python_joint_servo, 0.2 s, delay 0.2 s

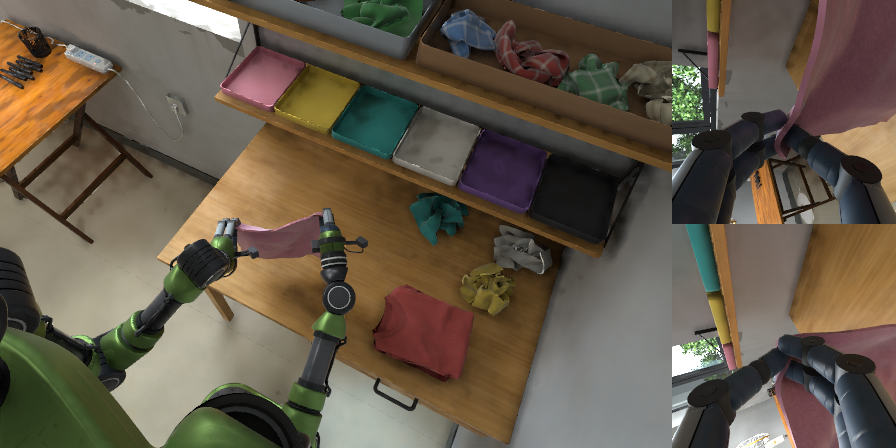R joints -9 -4 108 96 -25 91, 620 -31 1080, 75 52 -42, -34 -24 -91, 0, tips 0 -5 145, 12 4 146, -12 5 147. L joints -28 -9 135 -20 -108 48, 484 161 1078, 81 40 -42, -34 -25 -91, 0, tips 0 7 146, 12 -6 148, -12 -5 148. Torso joints 698. Base. Camera 124 -305 2017, 45 22 -86, 46 -89 1
right.servo_j([-0.163, -0.070, 1.889, 1.672, -0.433, 1.581])
right.gripper.move(0.000)
right.move_thumb(0.000, -0.005, 0.145)
right.move_index(0.012, 0.004, 0.146)
right.move_middle(-0.012, 0.005, 0.147)
left.servo_j([-0.494, -0.154, 2.358, -0.348, -1.881, 0.834])
left.gripper.move(0.000)
left.move_thumb(0.000, 0.007, 0.146)
left.move_index(0.012, -0.006, 0.148)
left.move_middle(-0.012, -0.005, 0.148)
torso.move(0.698)
base.move(0.000, 0.000, 0.000)

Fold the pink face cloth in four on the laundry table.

right.servo_j([-0.163, -0.070, 1.889, 1.673, -0.433, 1.580])
right.move_thumb(0.000, 0.013, 0.135)
right.move_index(0.012, -0.010, 0.139)
right.move_middle(-0.012, -0.010, 0.139)
left.move_thumb(0.000, -0.010, 0.138)
left.move_index(0.012, 0.008, 0.141)
left.move_middle(-0.012, 0.009, 0.141)
